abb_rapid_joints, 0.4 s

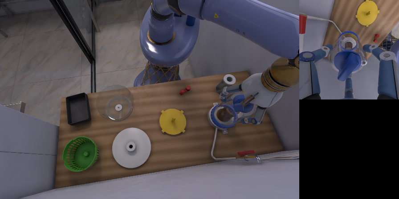R joints -16 45 52 49 -34 97 -145, 505 339 307, 0 0 -100, -95 -31 0, 82, tips 0 -53 147, 42 22 147, -40 22 146. Torso joints 506. Base. Camera 734 111 772, -36 -11 -93, -23 97 -3
MoveAbsJ [-16.1,45.3,51.9,48.9,-34.3,97.5,-145.2], vmax, fine, tool0;
g_MoveTo 82.2;
Set_thumb [0.0,-53.4,146.7];
Set_index [42.4,22.5,146.6];
Set_middle [-40.5,21.6,146.3];
Set_torso [505.5];
Set_base [0.0,0.0,0.0];

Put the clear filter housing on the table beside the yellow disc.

MoveAbsJ [-9.3,47.5,47.4,61.2,-33.0,83.6,-131.5], vmax, fine, tool0;
g_MoveTo 67.5;
Set_thumb [0.0,-28.9,143.6];
Set_index [15.7,4.0,138.6];
Set_middle [-16.5,2.6,138.3];
Set_base [0.1,0.0,0.0];
